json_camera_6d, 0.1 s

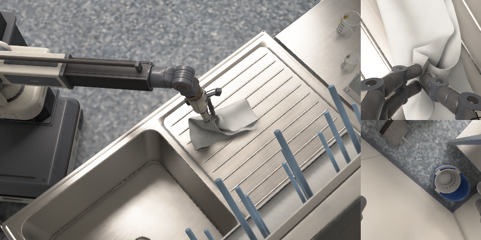R -841 346 1378, 0 41 91, 100 8 -4, 126, tips 0 -75 146, 12 74 147, -12 74 147. L 101 -18 1614, 38 44 81, 8 86 -50, 0, tips 0 8 147, 12 -6 147, -12 -6 148. Camera 2418, 0 -41 -91
{"right": {"position": [-0.841, 0.346, 1.378], "rotation": [0.089, -0.908, 0.410, 0.996, 0.081, -0.038], "gripper": 0.126, "thumb": [0.000, -0.075, 0.146], "index": [0.012, 0.074, 0.147], "middle": [-0.012, 0.074, 0.147]}, "left": {"position": [0.101, -0.018, 1.614], "rotation": [0.923, -0.258, -0.286, 0.083, 0.859, -0.505], "gripper": 0.000, "thumb": [0.000, 0.008, 0.147], "index": [0.012, -0.006, 0.147], "middle": [-0.012, -0.006, 0.148]}}

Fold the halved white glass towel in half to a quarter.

{"right": {"position": [-0.842, 0.345, 1.378], "rotation": [0.089, -0.907, 0.411, 0.996, 0.080, -0.039], "gripper": 0.126, "thumb": [0.000, -0.075, 0.146], "index": [0.012, 0.074, 0.147], "middle": [-0.012, 0.074, 0.147]}, "left": {"position": [0.096, -0.010, 1.602], "rotation": [0.918, -0.115, -0.379, -0.084, 0.878, -0.470], "gripper": 0.000, "thumb": [0.000, -0.002, 0.142], "index": [0.012, 0.000, 0.144], "middle": [-0.012, 0.004, 0.144]}}
